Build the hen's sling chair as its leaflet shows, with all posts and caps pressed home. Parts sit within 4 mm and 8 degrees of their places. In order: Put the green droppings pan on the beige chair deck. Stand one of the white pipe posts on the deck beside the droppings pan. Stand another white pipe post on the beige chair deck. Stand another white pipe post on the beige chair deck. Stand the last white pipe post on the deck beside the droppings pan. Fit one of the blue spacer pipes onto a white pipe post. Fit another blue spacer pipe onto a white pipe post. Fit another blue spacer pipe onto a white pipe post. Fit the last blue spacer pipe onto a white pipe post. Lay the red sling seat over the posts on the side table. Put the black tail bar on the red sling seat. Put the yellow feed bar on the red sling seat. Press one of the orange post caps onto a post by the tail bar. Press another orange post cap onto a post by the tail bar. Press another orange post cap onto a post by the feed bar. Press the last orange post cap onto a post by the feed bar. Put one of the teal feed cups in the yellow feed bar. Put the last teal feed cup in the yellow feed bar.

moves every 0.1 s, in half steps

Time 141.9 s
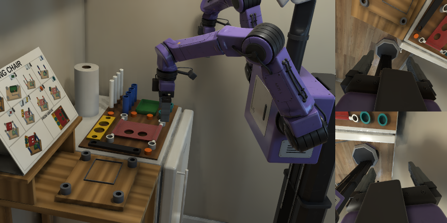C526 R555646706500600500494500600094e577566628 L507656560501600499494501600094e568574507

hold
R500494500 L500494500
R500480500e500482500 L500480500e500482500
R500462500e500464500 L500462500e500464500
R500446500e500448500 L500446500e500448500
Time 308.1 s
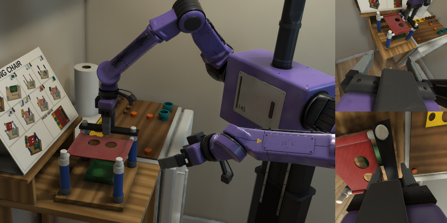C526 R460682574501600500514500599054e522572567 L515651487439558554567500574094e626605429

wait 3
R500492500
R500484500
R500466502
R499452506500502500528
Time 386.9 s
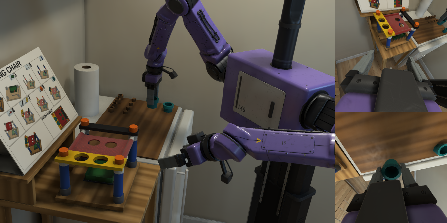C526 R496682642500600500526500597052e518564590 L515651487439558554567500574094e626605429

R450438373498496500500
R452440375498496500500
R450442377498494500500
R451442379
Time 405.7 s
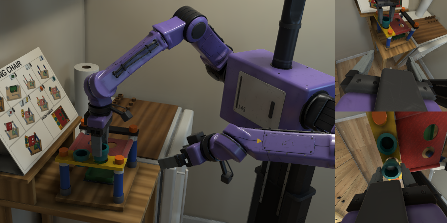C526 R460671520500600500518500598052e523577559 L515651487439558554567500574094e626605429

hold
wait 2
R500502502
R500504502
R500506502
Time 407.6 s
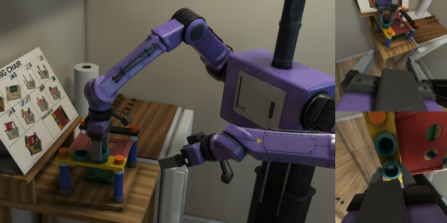C526 R460675521500600500518500598052e522579559 L515651487439558554567500574094e626605429

R500510500
R500512500
R502512502
R502512502
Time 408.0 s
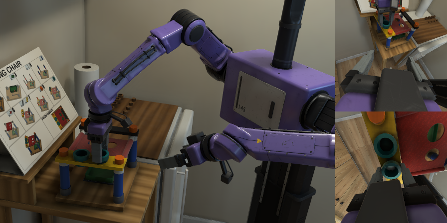C526 R460677521500600500518500598052e521580558 L515651487439558554567500574094e626605429

R502514502
R500512500
R500512500
hold
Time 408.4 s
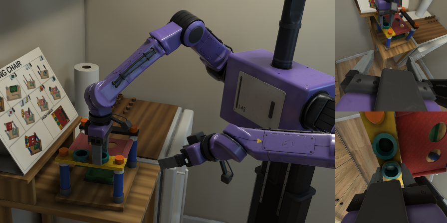C526 R460679521500600500518500598052e521580558 L515651487439558554567500574094e626605429

hold
hold
R502502502500500500522
hold
hold
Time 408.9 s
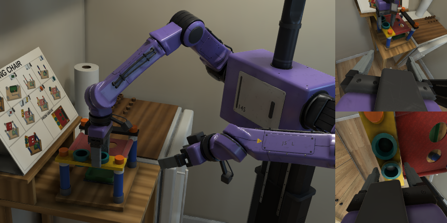C526 R460680521500600500518500598074e521581558 L515651487439558554567500574094e626605429

R500498500
hold
hold
R500500500
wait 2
Re489498511
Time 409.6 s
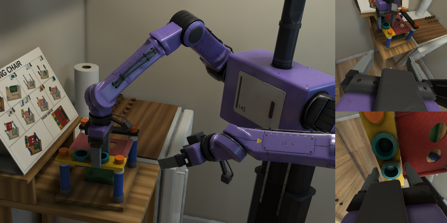C526 R460680521500600500518500598074e521580558 L515651487439558554567500574094e626605429

Re473494532
Re457492550
Re448496563
Re443502569
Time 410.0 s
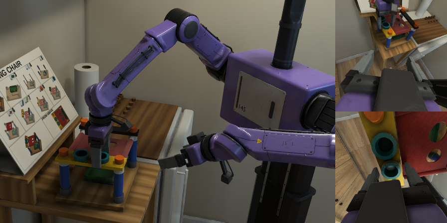C526 R460680521500600500518500598074e516580564 L515651486439558554567500574094e626605429

Re443508571
Re443516571
Re443522569
R500500500e445530569
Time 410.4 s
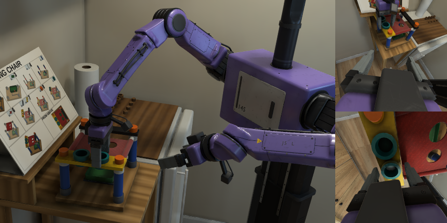C526 R460680521500600500518500598074e507581574 L515651487439558554567500574094e626605429

Re445538567
Re447546567
Re450552563
Re452560562
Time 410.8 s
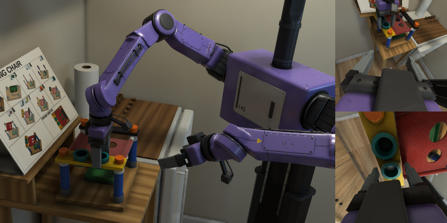C526 R460680521500600500518500598074e499588585 L515651487439558554567500574094e626605429

Re454566556
Re459572552
Re463576547
Re468580541
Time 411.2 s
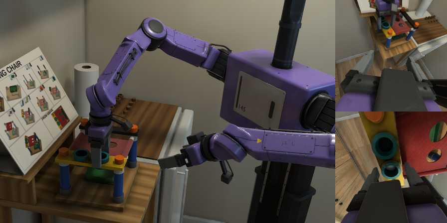C526 R460680521500600500518500598074e492598593 L515651487439558554567500574094e626605429

Re473582534
Re477584528
Re482588522
Re486586517
